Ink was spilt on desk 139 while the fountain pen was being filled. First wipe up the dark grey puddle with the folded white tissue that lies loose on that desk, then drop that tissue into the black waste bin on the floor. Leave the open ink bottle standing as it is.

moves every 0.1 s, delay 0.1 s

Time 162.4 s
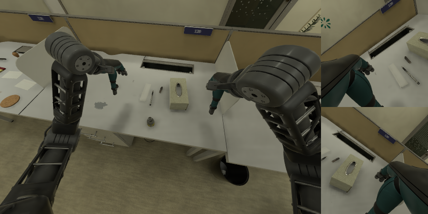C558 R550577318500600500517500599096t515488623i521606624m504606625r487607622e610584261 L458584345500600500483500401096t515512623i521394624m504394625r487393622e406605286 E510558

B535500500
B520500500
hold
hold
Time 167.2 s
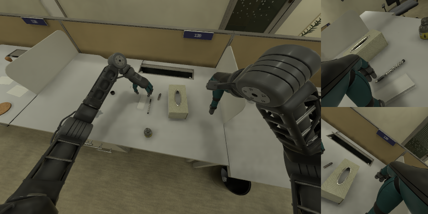C558 R546579311500600500517500599096t515488623i521606624m504606625r487607622e607586255 L473629354500600500402500520054t515487624i521419625m504419625r488418622e415604285 E510558

hold
hold
L500501500
L500502500
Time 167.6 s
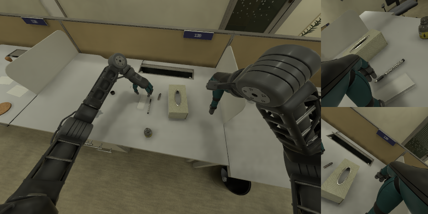C558 R546579311500600500517500599096t515488623i521606624m504606625r487607622e607586255 L473629354500600500402500520054t515487624i521419625m504419625r488418622e415604285 E510558

L499503500
L499504500500501500500
L499504500
L500503500500500499500
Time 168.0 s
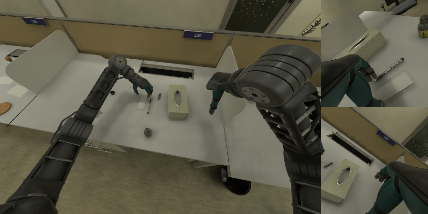C558 R546579311500600500517500599096t515488623i521606624m504606625r487607622e607586255 L472630354500600500402500521054t515487624i521419625m504419625r488418622e415604285 E510558

L500503500
L499503500
L499503500
L499503501
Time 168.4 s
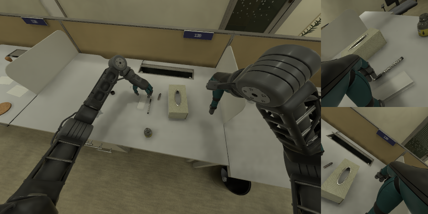C558 R546579311500600500517500599096t515488623i521606624m504606625r487607622e607586255 L472632354501600500402501520054t515487624i521419625m504419625r488418622e414605284 E510558

L499503500
L500503500500500499500
L500503500
L500503500
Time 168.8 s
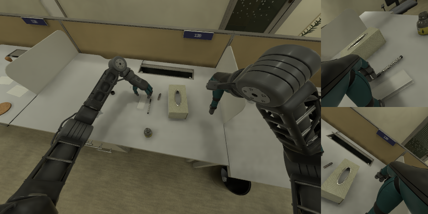C558 R546579311500600500517500599096t515488623i521606624m504606625r487607622e607586255 L472633354502600500402502520054t515487624i521419625m504419625r488418622e414605284 E510558

L500503500
L500504500
L500504500
L500504500
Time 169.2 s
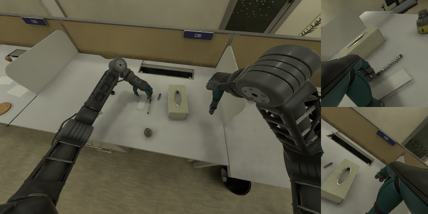C558 R546579311500600500517500599096t515488623i521606624m504606625r487607622e607586255 L472634354502600500402502520054t515487624i521419625m504419625r488418622e414606283 E510558

L500503500
L500503500
L500503500
L499503500
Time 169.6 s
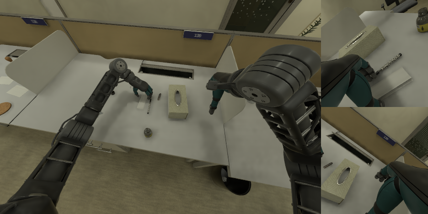C558 R546579311500600500517500599096t515488623i521606624m504606625r487607622e607586255 L472636354502600500402502520054t515487624i521419625m504419625r488418622e414606283 E510558

L500503500
L500504500
L500504499
L500504499
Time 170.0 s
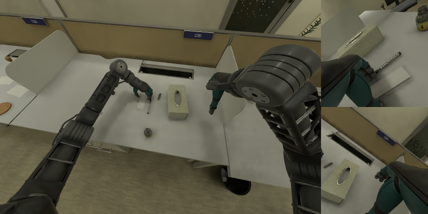C558 R546579311500600500517500599096t515488623i521606624m504606625r487607622e607586255 L472637354502600500402502520054t515487624i521419625m504419625r488418622e414607283 E510558

L500503500
L500500500
hold
hold
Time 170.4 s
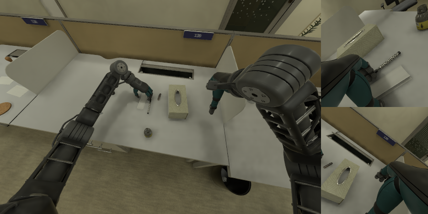C558 R546579311500600500517500599096t515488623i521606624m504606625r487607622e607586255 L472638354502600500402502520054t515488624i521419625m504419625r488418622e414607283 E510558

hold
hold
hold
Lt500498500i500501500m500501500r500501500
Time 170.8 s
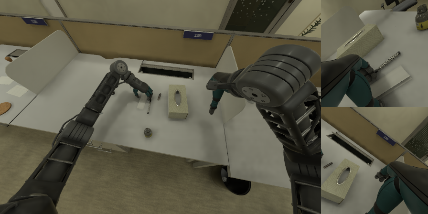C558 R546579311500600500517500599096t515488623i521606624m504606625r487607622e607586255 L472638354502600500402502520054t515488624i521419625m504419625r488418622e414607283 E510558

L501500500500500501500t500495500i500505500m500505500r500505500
L502501500500500502500
Lt500495500i500505500m500505500r500505500
Lt500496500i500505500m500505500r500505500
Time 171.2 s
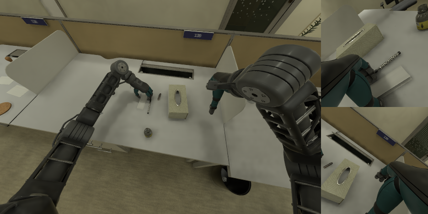C558 R546579311500600500517500599096t515488623i521606624m504606625r487607622e607586255 L472638354500600500402500520045t515483624i521423625m504423625r488422622e415607283 E510558

Lt500496500i500505500m500505500r500505500
Li500505500m500505500r500505500
Lt500496500i500505500m500505500r500505500
Lt500496500i500505500m500505500r500505500
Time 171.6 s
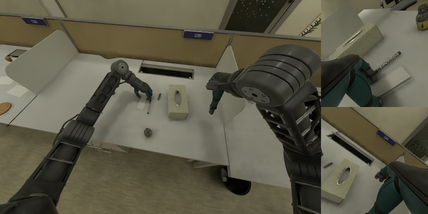C558 R546579311500600500517500599096t515488623i521606624m504606625r487607622e607586255 L472638354500600500402500520036t515479624i521429625m504429625r488428622e415607283 E510558

Lt500496500i500505500m500505500r500505500
Lt500496500i500505500m500505500r500505500
Lt500495500i500505500m500505500r500505500
Lt500495500i500505500m500505500r500505500
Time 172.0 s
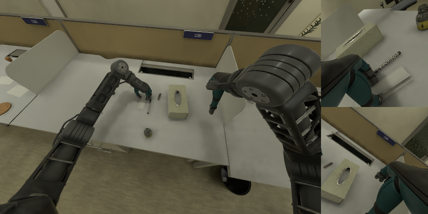C558 R546579311500600500517500599096t515488623i521606624m504606625r487607622e607586255 L472638354500600500402500520026t515475624i521434626m504435625r488435622e415607283 E510558

Lt500495500i500506500m500505500r500505500
L500501500t500495500i500506500m500505500r500505500
Lt500495500i500506500m500505500r500505500
Lt500495500i500506500m500505500r500505500
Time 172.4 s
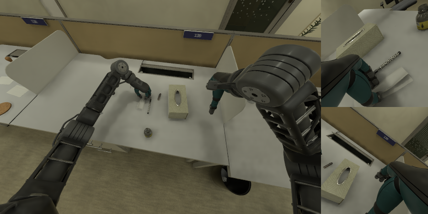C558 R546579311500600500517500599096t515488623i521606624m504606625r487607622e607586255 L472638354500600500402500520014t515470625i521440626m504441626r488441622e415607283 E510558

Lt500495500i500507500m500505500r500505500
Lt500494500i500507500m500505500r500505500
Lt500494500i500508499m500506500r500505500
Lt500494500i500508498m500506500r500506500
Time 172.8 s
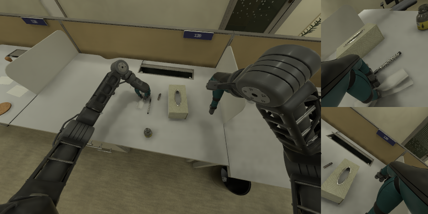C558 R546579311500600500517500599096t515488623i521606624m504606625r487607622e607586255 L472638354500600500402500520002t515464625i521447626m504447626r488447622e415607283 E510558

Lt500494500m500506500r500506500
Lt500493499i500505498
Lm500502499
Lt500489496i499508497m500503498
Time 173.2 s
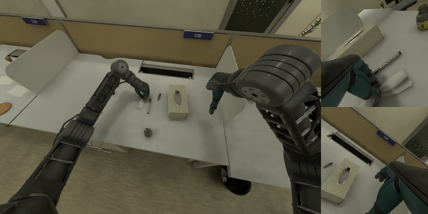C558 R546579311500600500517500599096t515488623i521606624m504606625r487607622e607586255 L472637354500600500402500520000t515463626i522449626m504451626r488452622e415607283 E510558

Lt501484494i498510496m500504497
hold
hold
hold
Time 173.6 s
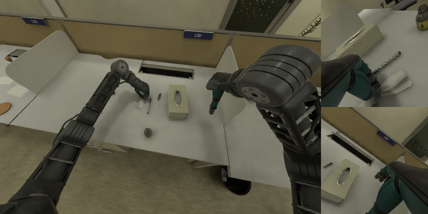C558 R546579311500600500517500599096t515488623i521606624m504606625r487607622e607586255 L472638354500600500402500520000t515462625i521449626m503452625r488453622e415607283 E510558

hold
hold
hold
hold
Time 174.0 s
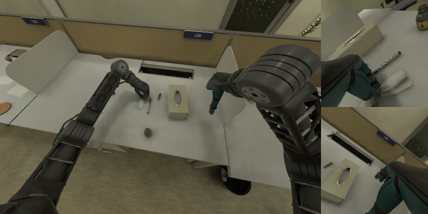C558 R546579311500600500517500599096t515488623i521606624m504606625r487607622e607586255 L472638354500600500402500520000t515462625i521449626m503451625r488453622e415607283 E510558

hold
hold
hold
hold
